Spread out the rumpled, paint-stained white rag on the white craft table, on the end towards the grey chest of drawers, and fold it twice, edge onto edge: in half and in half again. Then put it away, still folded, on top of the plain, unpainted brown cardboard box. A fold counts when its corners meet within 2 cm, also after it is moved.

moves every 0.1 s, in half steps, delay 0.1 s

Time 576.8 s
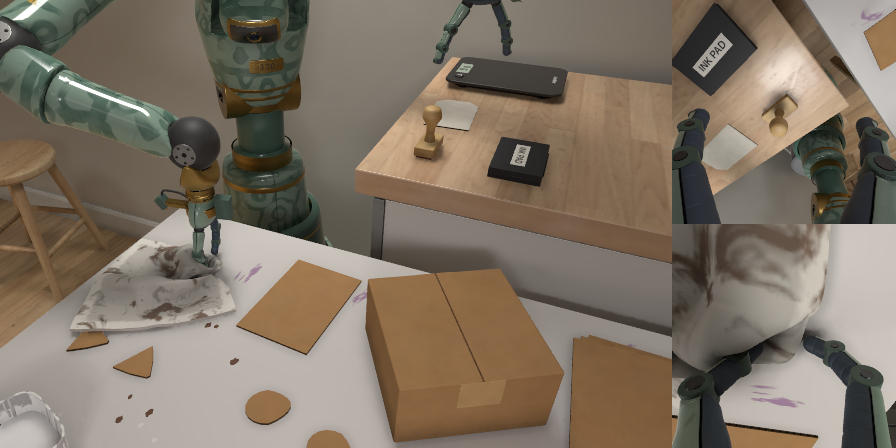C533 R457614403500600499517501599022t500483596i500516597e399548417 L544547419500600500407500464083t500550596i500451597e563494479

R498508500t500499501i500494500
R500508500i500494500
Ri500494500
R498508500i500494499
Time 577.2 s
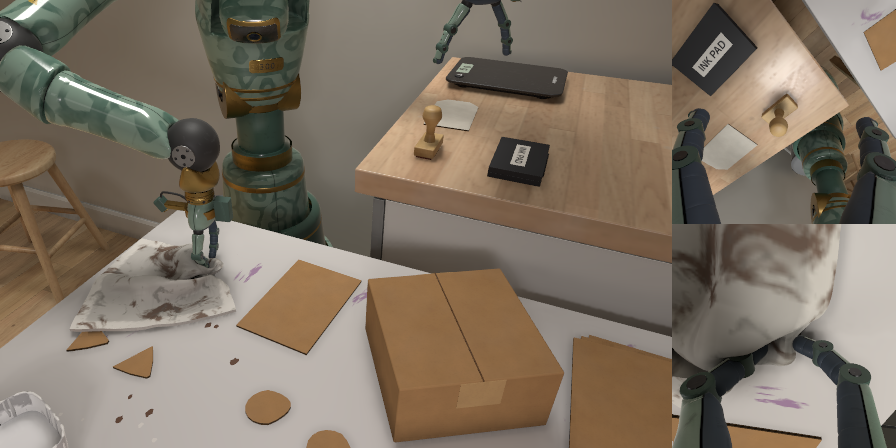C533 R456614403500600499517501599013t500485595i500509597e400548417 L544547419500600500407500464083t500550596i500451597e563494478

Ri500494499
R498506500i500494500
R498506500i500495500
R500506498i500495500
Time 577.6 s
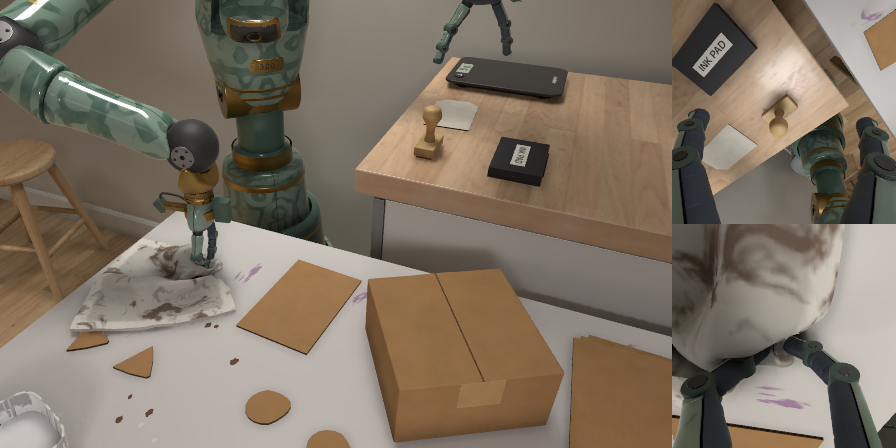C533 R456614402500600499517501599006t500487595i500504597e400548417 L544547419500600500407500464083t500550596i500451597e563494478

Rt500497502
Rt500504500i500488494
Rt500510497i500479486
R498506502t500514495i500475481
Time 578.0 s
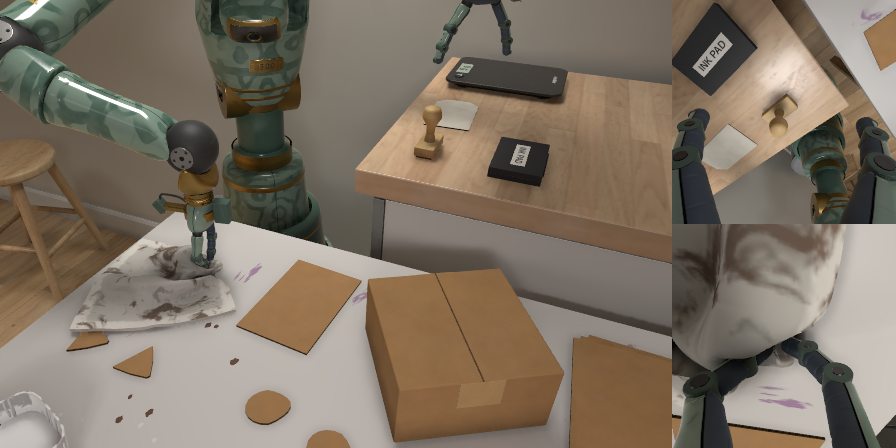C533 R456614402500600499517501599003t500488594i500502598e400548417 L544547419500600500407500464083t500550596i500451597e563494478

hold
R501502504502504500500t500512495
R509488504502524500500
R521470504502546500500
R531464504500556500500i500476482
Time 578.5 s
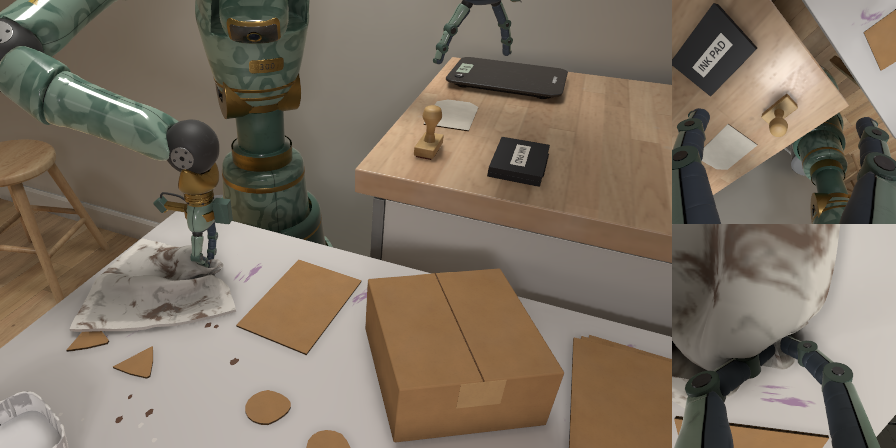C533 R457614402500600500524500597001t500490594i500502597e400548417 L544547419500600500407500464083t500550596i500451597e563494478

R539468503500556500500
R547480503500552500500
R552492507500548500500
R552498515500548498500
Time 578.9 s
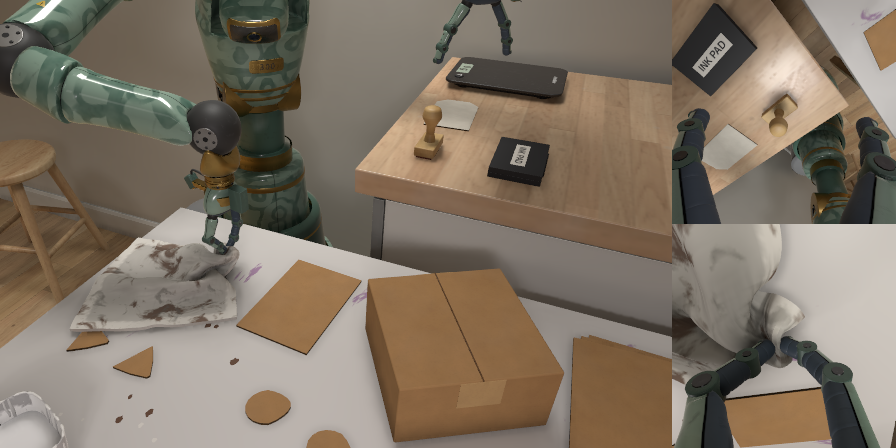C533 R465608402500600500560500580001t500490594i500502597e406549415 L544547419500600500407500464083t500550596i500451597e563494479

R545498524500552498500e542514494
R535498534500556500500
R524502544500558500500
R516510542500558500500
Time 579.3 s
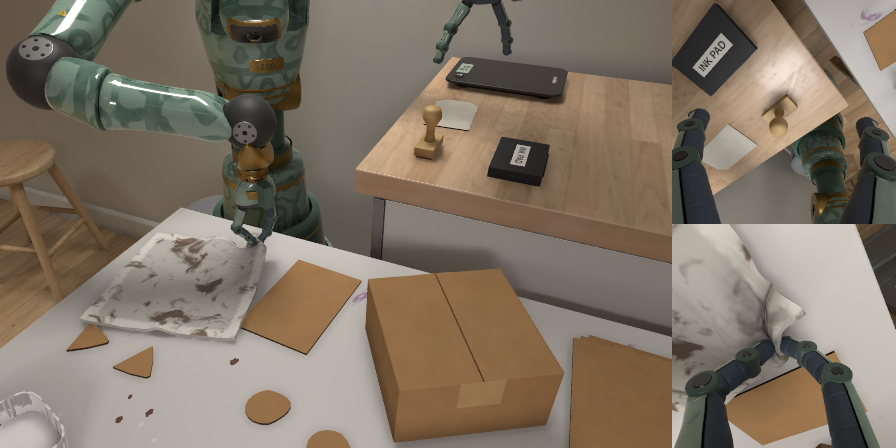C533 R475608407500600500585500552001t500489594i500501597e413552414 L544547419500600500407500464083t500550596i500451597e563494479

R510518535500556500500e510542521
R509522529500552498500e508586555
R506524521500548498500e512614589
R499518514500534500500e514582575
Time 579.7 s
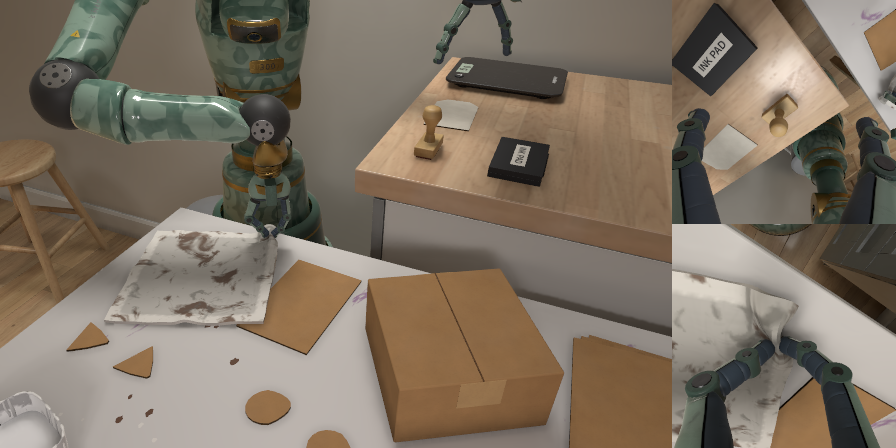C533 R479611414500600500599500514001t500489594i500501597e415563420 L544547419500600500407500464083t500550596i500451597e563494479

R495510507500516502500e508534533
hold
hold
Rt500506498i500481486
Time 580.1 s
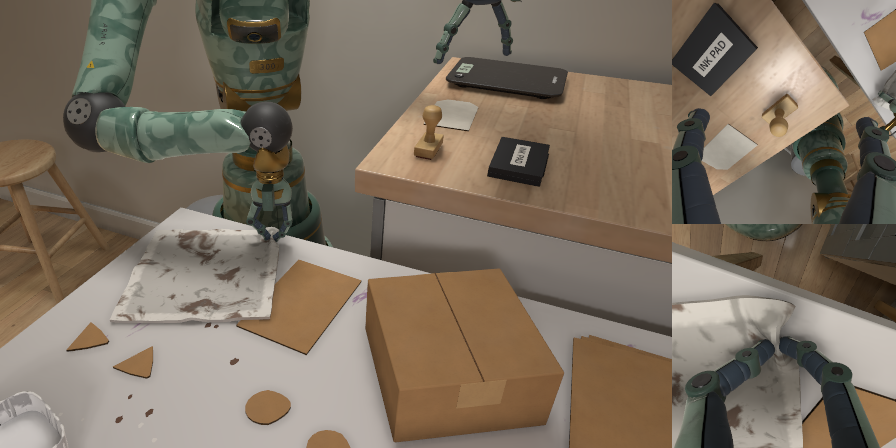C533 R478614416500600500600500498001t500489594i500501597e417574430 L544547419500600500407500464083t500550596i500451597e563494479

Rt500496502i500505498
Ri500512501
Ri500515502
Ri500518503
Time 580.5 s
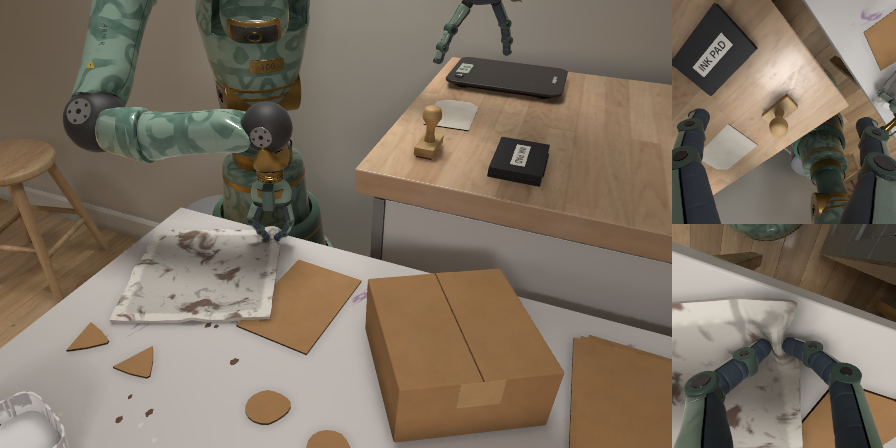C533 R478614416500600500600500499009t500486596i500507597e417574430 L544547419500600500407500464083t500550596i500451597e563494479

Ri500518501
Ri500517499
Ri500516498
Ri500512498
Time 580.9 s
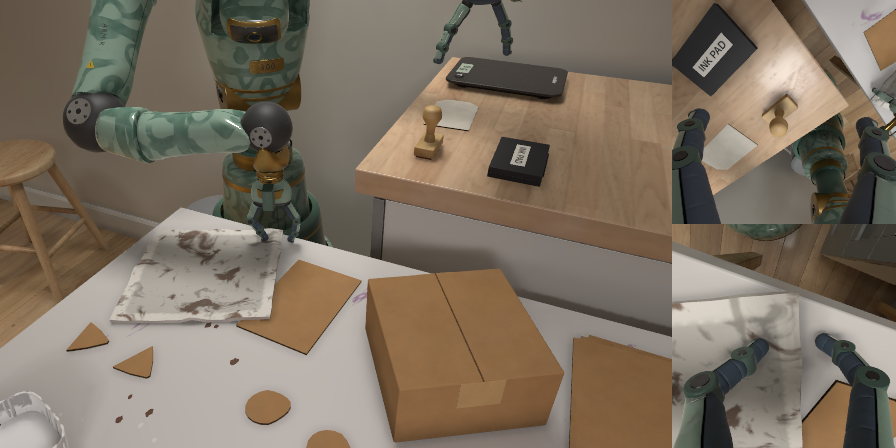C533 R478614416500600500600500499030t500485596i500526598e417574430 L544547419500600500407500464083t500550596i500451597e563494479

hold
hold
hold
R500480502t500489500i500492500
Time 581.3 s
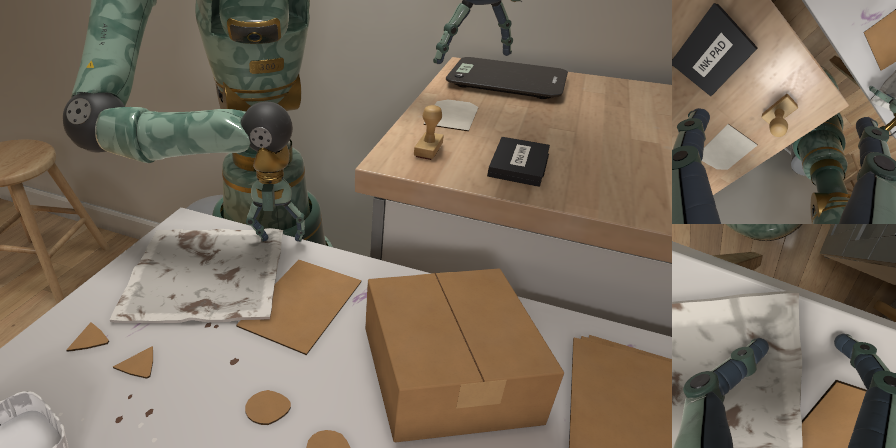C533 R478614416500600500600500499039t500485596i500535597e417574430 L544547419500600500407500464083t500550596i500451597e563494479

R500464502t500487500e508498499
R499462506500494500500
R498468511500490500500
R497480507500492500500
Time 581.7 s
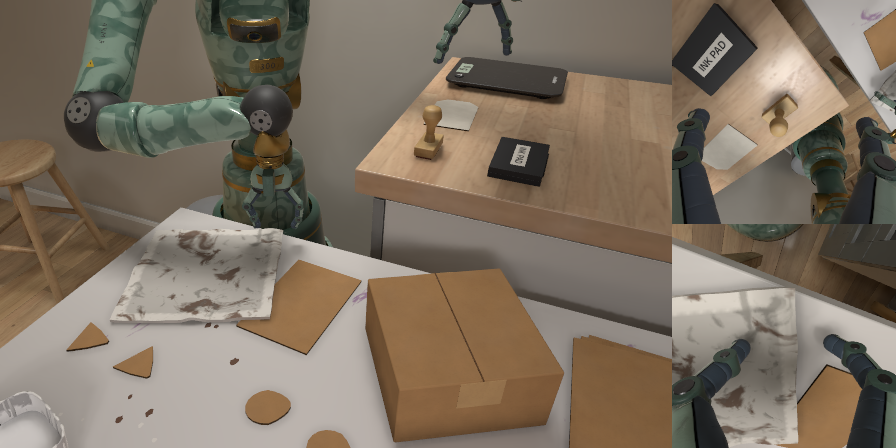C533 R479607417500600500600500501044t500474596i500528597e417574430 L544547419500600500407500464083t500550596i500451597e563494479

hold
R498498502
R498498502
R498502502t500505500i500495500
R496520503
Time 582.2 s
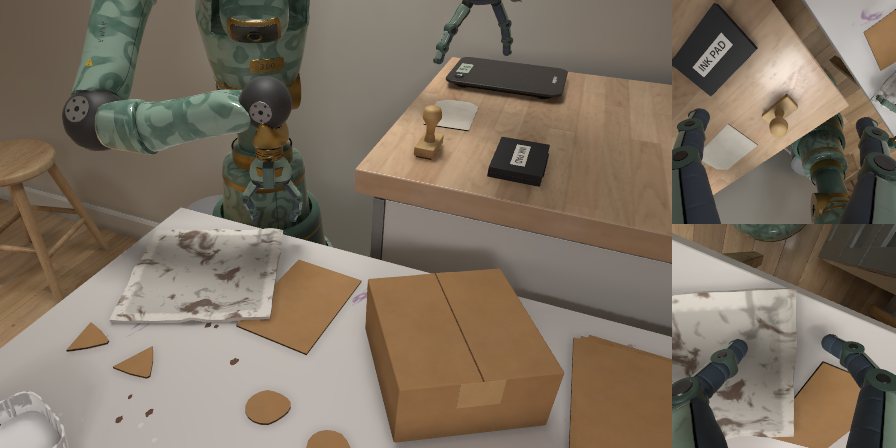C533 R479606417500600500600500504044t500473596i500527597e417573429 L544547419500600500407500464083t500550596i500451597e563494479

R495538505t500505500i500495500
R495540505500502500500t500505500i500495500
R496534503t500505500i500495500
R498520500t500505500i500495500
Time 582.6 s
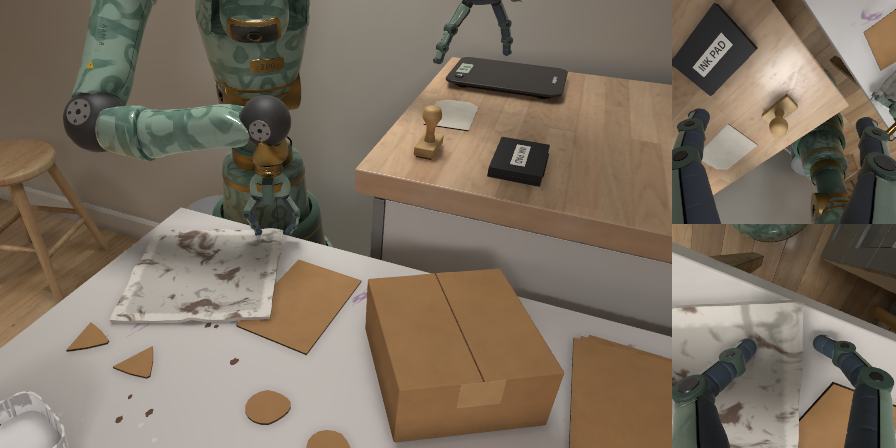C533 R478613418500600500600500503032t500479596i500522597e416575431 L544547419500600500407500464083t500550596i500451597e563494479

R496506501t500505500i500495500
Rt500505500i500495500
R494500501t500505500i500495500
Rt500505500i500495500
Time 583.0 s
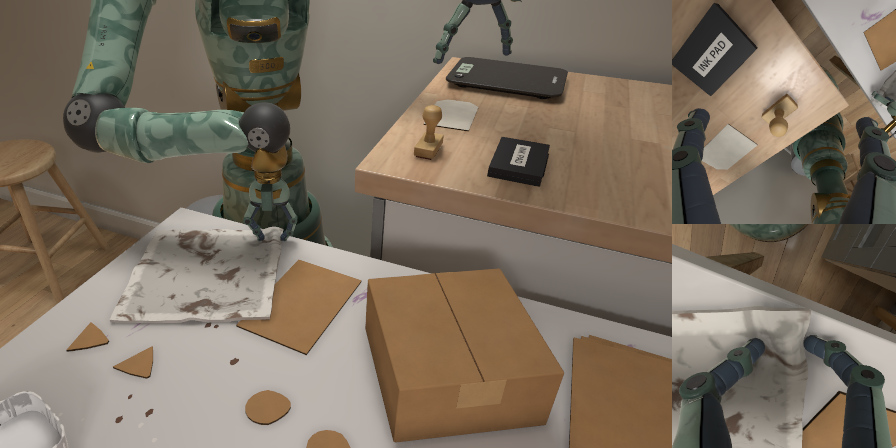C533 R477615417500600500600500503022t500484596i500516597e416575432 L544547419500600500407500464083t500550596i500451597e563494479

R494500503t500505500i500494500
R494500503t500504500i500494500
Rt500504500i500494500
R496500501t500504500i500494499
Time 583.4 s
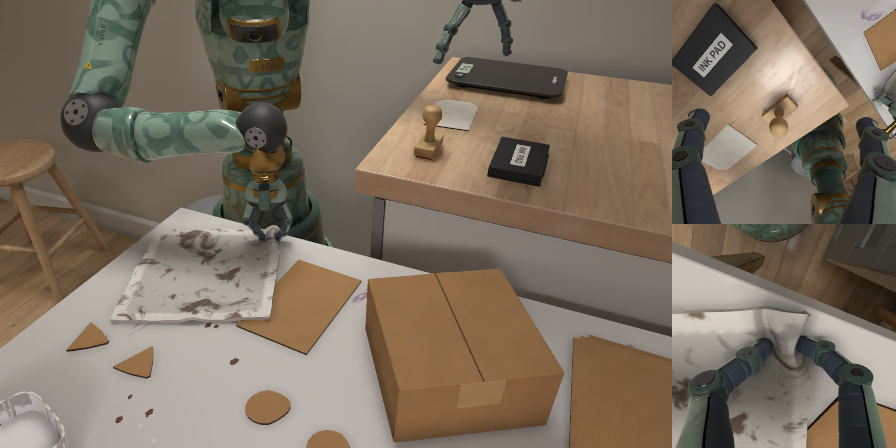C533 R476615418500600500600500503011t500489596i500510597e415575432 L544547419500600500407500464083t500550596i500451597e563494478

R494500501t500504500i500494499
R494500501t500504500i500494500
R494500501t500505500
Rt500505500i500494499
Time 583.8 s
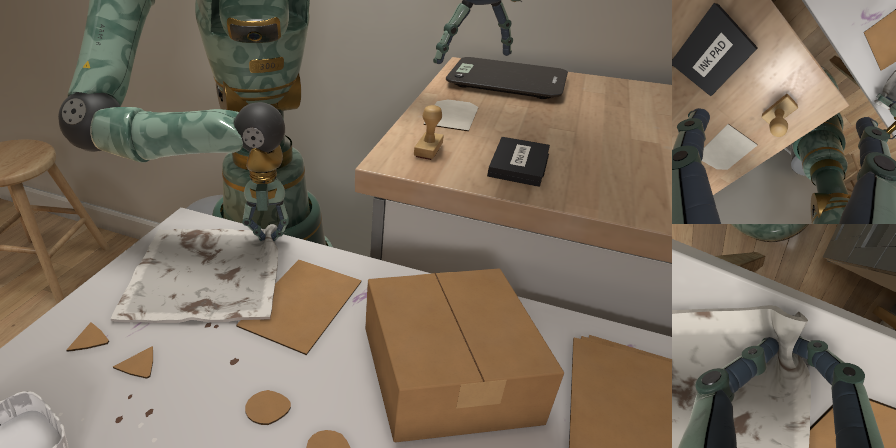C533 R476614417500600500600500503005t500492596i500507598e414575432 L544547419500600500407500464083t500550596i500451597e563494479

Rt500505500i500491499
Rt500501499
Rt500506498i500488495
Rt500513493i500478487
Rt500520489i500472480
Ri500472480
R496498503
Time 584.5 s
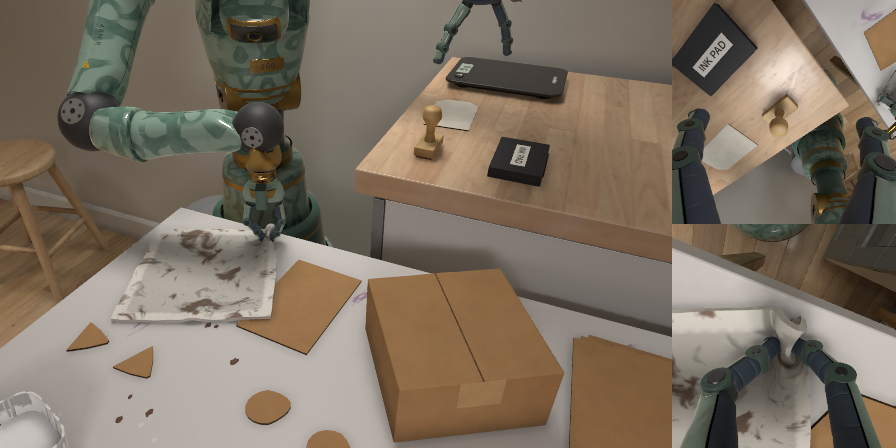C533 R475614417500600500600500503001t500493597i500506599e414575432 L544547419500600500407500464083t500550596i500451597e563494478

R486480503
R472460501
R460448501
R454448502
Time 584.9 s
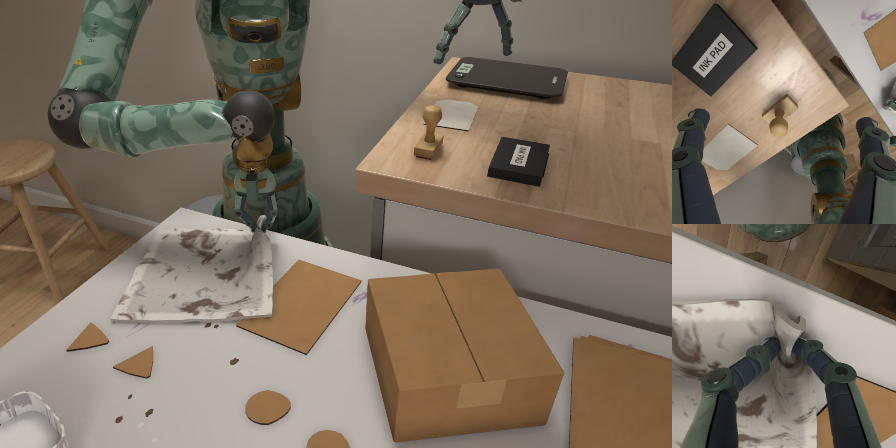C533 R472609417500600500600500503001t500493597i500506599e411573431 L544547419500600500407500464083t500550596i500451597e563494479

R445452502
R435460502
R425480504
R423504504
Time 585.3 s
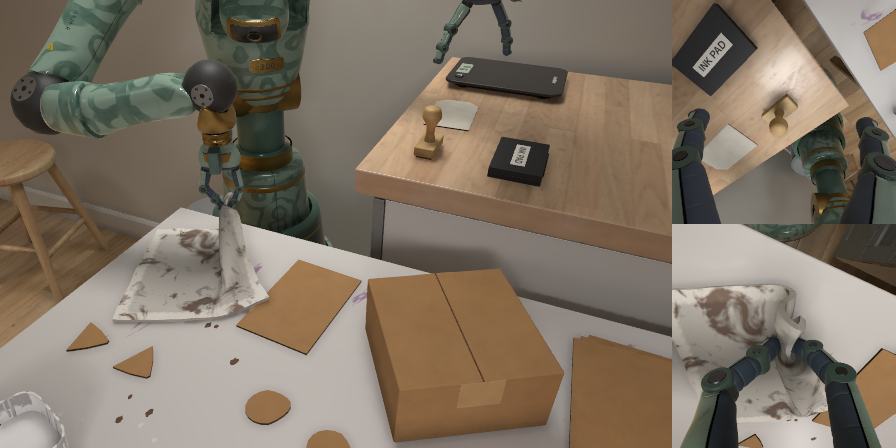C533 R459600417500600500600500503001t500493597i500506599e400568431 L544547419500600500407500464083t500550596i500451597e563494479

R431522502
R443530502
R458532502
R467532500
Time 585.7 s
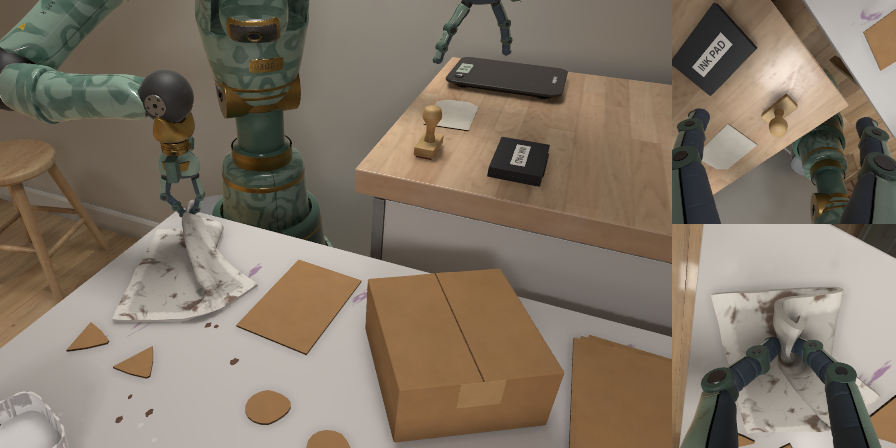C533 R446605418500600500600500503001t500493597i500506599e387562437 L544547419500600500407500464083t500550596i500451597e563494479

R474532501
R476530502
R484518503
hold
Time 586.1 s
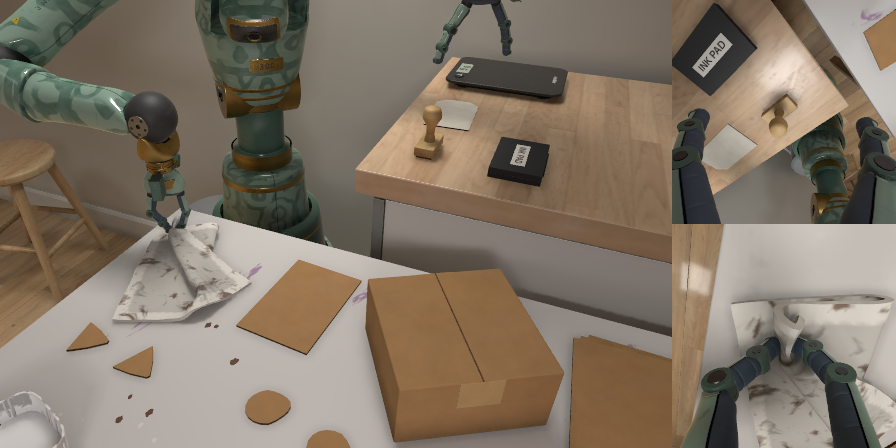C533 R440612418500600500600500503001t500493597i500506599e382559440 L544547419500600500407500464083t500550596i500451597e563494478

R500500502
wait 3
Rt500500498i500494495
Rt500491500i500502498
Rt500488502
Rt500485502
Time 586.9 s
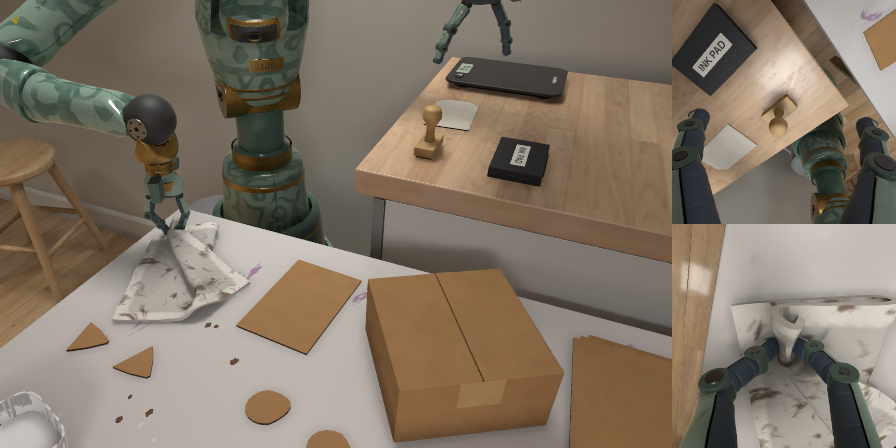C533 R440612418500600500600500503004t500491596i500506598e382559440 L544547419500600500407500464083t500550596i500451597e563494478

Rt500486501
Rt500488500
Rt500488499
Rt500489498
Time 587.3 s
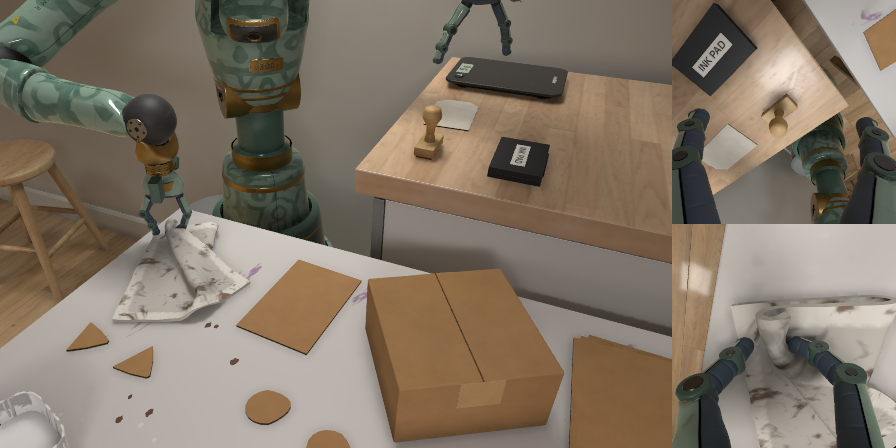C533 R440612418500600500600500503022t500474598i500508597e382559440 L544547419500600500407500464083t500550596i500451597e563494478

hold
hold
R502472498498496500500t500508500i500519500
R508448488498488500500
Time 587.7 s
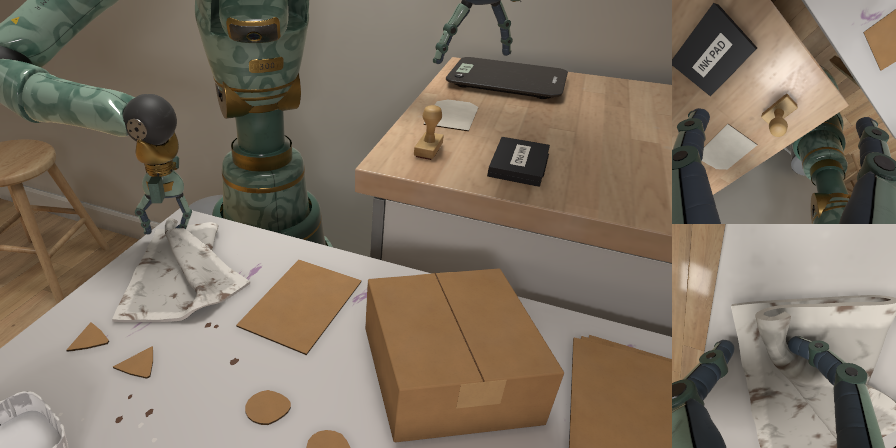C533 R440612418500600500600500503033t500464596i500508597e382559440 L544547419500600500407500464083t500550596i500451597e563494478

R528460466500464500500i500517500
R549484446500442500500
R563498435500430500500
R567502433500428500500
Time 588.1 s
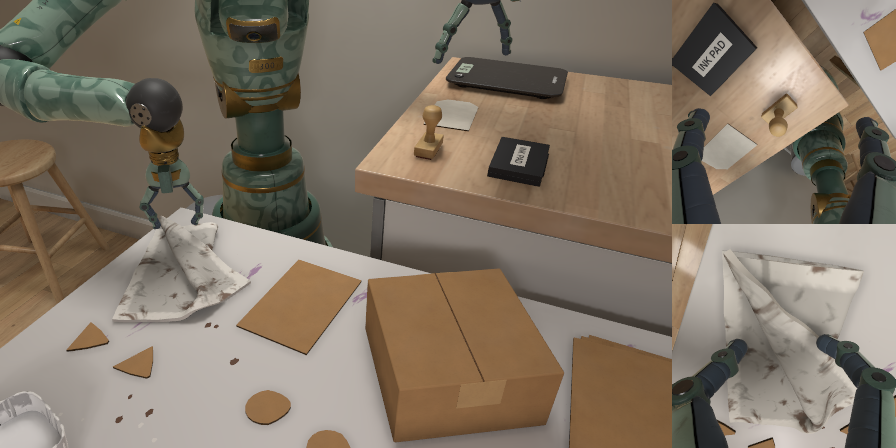C533 R446605411500600500596500527042t500473597i500525597e387560435 L544547419501600500407500464083t500550596i500451597e563494478

R567502433500428500500
R562502438500432500500
R538500463498456500500
hold
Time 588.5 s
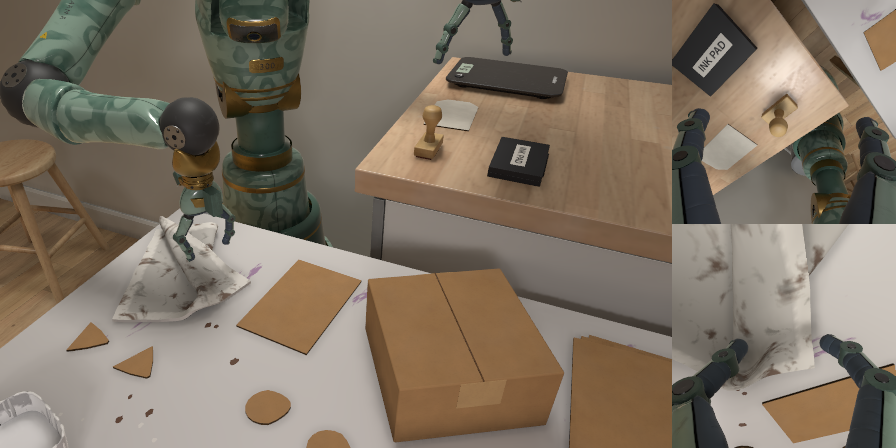C533 R460606396500600501570500571043t500473597i500526597e403563424 L544547419500600500407500464083t500550596i500451597e563494479

R500498500
R498498502500500500500
hold
R502502502t500505500i500495500
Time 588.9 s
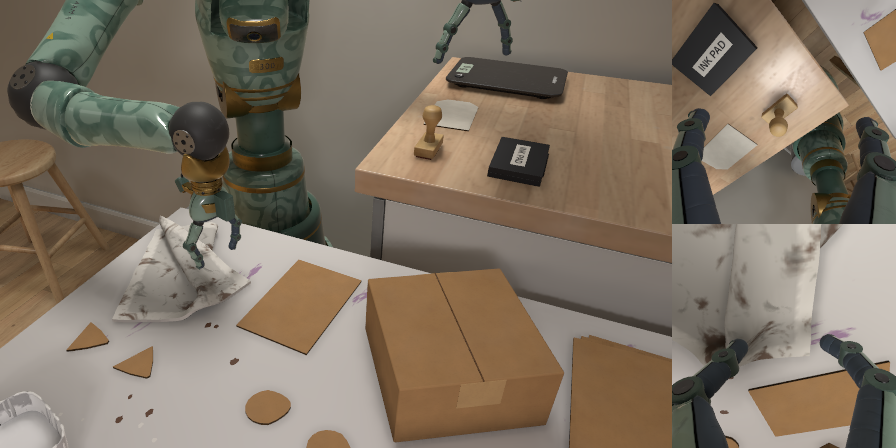C533 R462606395500600500565500576043t500473597i500526597e405562423 L544547419500600500407500464083t500550596i500451597e563494479

R514520501500504498500
R525538504500508498500t500505500
R519542505500510500500t500506500i500495500
R509534502500508502500t500505500i500495500
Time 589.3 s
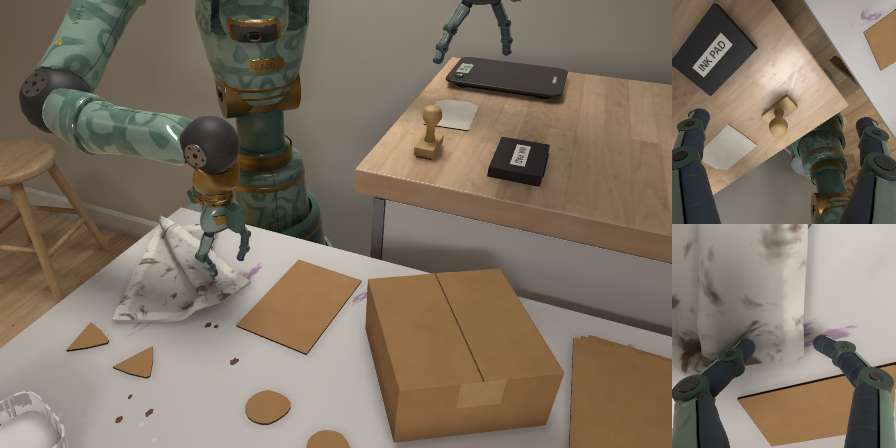C533 R465611395500600500567500574034t500478597i500522597e408565424 L544547419500600500407500464083t500550596i500451597e563494479

R500518502500504500500t500506500i500495500
R496504501t500506500i500494500
R496500499t500506500i500494500
Rt500506500i500494500
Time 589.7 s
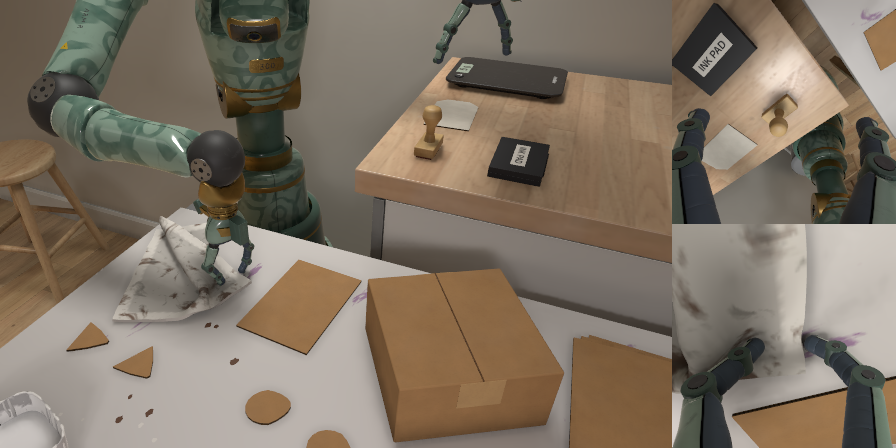C533 R465614395500600500569500572022t500484597i500517597e410566425 L544547419500600500407500464083t500550596i500451597e563494479

R498500498t500506500i500494500
R496500499t500506500i500494500
Rt500506500i500494500
R496502501t500506500i500494500
